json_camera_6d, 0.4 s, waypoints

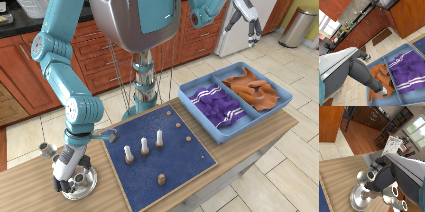R -231 209 511, -2 66 75, -55 62 -56, 35, tips 14 22 124, 25 73 125, 5 72 125. L 311 -270 694, -2 66 75, -69 -55 46, 96, tips 15 12 123, 21 -106 124, 4 -106 125. Base. Camera 713, 2 -66 -75
{"right": {"position": [-0.231, 0.209, 0.511], "rotation": [0.832, 0.429, -0.351, -0.554, 0.618, -0.557], "gripper": 0.035, "thumb": [0.014, 0.022, 0.124], "index": [0.025, 0.073, 0.125], "middle": [0.005, 0.072, 0.125]}, "left": {"position": [0.311, -0.270, 0.694], "rotation": [-0.719, 0.516, -0.466, -0.695, -0.551, 0.462], "gripper": 0.096, "thumb": [0.015, 0.012, 0.123], "index": [0.021, -0.106, 0.124], "middle": [0.004, -0.106, 0.125]}, "base": [0.000, 0.000, 0.000]}

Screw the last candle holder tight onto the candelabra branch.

{"right": {"position": [-0.229, 0.207, 0.512], "rotation": [0.972, -0.167, 0.167, 0.235, 0.739, -0.631], "gripper": 0.037, "thumb": [0.014, 0.021, 0.124], "index": [0.024, 0.073, 0.126], "middle": [0.006, 0.073, 0.126]}, "left": {"position": [0.311, -0.270, 0.693], "rotation": [-0.719, 0.517, -0.465, -0.695, -0.550, 0.463], "gripper": 0.096, "thumb": [0.015, 0.012, 0.123], "index": [0.021, -0.106, 0.124], "middle": [0.004, -0.106, 0.125]}, "base": [0.000, 0.000, 0.000]}
